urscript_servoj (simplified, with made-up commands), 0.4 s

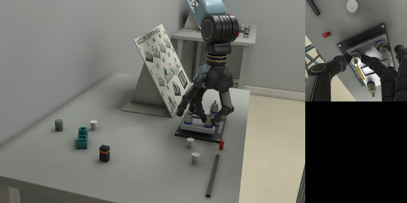R joints 17 99 30 132 36 -57 -24, 280 146 62, -1 -1 -100, 94 -33 0, 19, tips 0 -23 176, 30 97 176, 0 20 177, -30 95 176. Torso joints 911. Base. Camera 50 1141 488, 37 -86 -35, -91 -41 5
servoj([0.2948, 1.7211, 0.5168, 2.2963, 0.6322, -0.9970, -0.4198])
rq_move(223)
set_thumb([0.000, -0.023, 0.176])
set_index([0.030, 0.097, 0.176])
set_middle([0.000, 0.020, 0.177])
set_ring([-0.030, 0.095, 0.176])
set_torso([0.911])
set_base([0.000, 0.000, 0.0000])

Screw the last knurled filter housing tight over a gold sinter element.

servoj([0.3552, 1.7527, 0.5395, 2.2996, 0.6281, -1.0351, -0.3085])
rq_move(247)
set_thumb([0.000, 0.004, 0.163])
set_middle([0.000, -0.017, 0.159])
set_base([0.000, 0.000, 0.0001])
